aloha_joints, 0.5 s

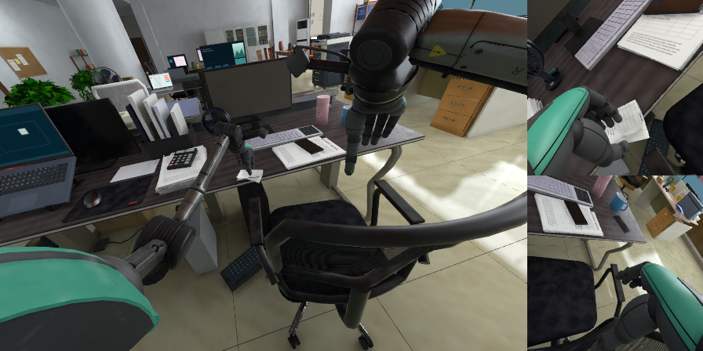R joints 110 12 -74 94 -119 100 -105, 529 70 1023, 0 0 -100, 100 0 0, 96, tips 15 -12 123, 21 106 124, 4 106 125, -13 107 122, -28 104 102. L joints 51 33 -3 77 20 -83 22, 646 440 812, -4 -8 -100, -88 -46 7, 29, tips 15 -22 124, 21 -66 125, 4 -66 125, -13 -67 122, -28 -68 109. Torso joints 166. Camera 179 48 1221, 65 47 -60, 50 -86 -12
[0.885, 0.568, -0.045, 1.342, 0.355, -1.457, 0.380, 0.30, 0.015, -0.022, 0.124, 0.021, -0.066, 0.125, 0.004, -0.066, 0.125, -0.013, -0.067, 0.122, -0.028, -0.068, 0.109, 1.916, 0.206, -1.285, 1.637, -2.083, 1.747, -1.833, 1.00, 0.015, -0.012, 0.123, 0.021, 0.106, 0.124, 0.004, 0.106, 0.125, -0.013, 0.107, 0.122, -0.028, 0.104, 0.102, 0.166]

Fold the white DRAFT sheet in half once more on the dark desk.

[0.758, 0.575, -0.020, 1.480, 0.313, -1.358, 0.425, 0.49, 0.015, -0.015, 0.124, 0.021, -0.078, 0.125, 0.004, -0.078, 0.125, -0.013, -0.079, 0.122, -0.027, -0.081, 0.109, 1.916, 0.206, -1.285, 1.637, -2.083, 1.747, -1.833, 1.00, 0.015, -0.012, 0.123, 0.021, 0.106, 0.124, 0.004, 0.106, 0.125, -0.013, 0.107, 0.122, -0.028, 0.104, 0.102, 0.166]
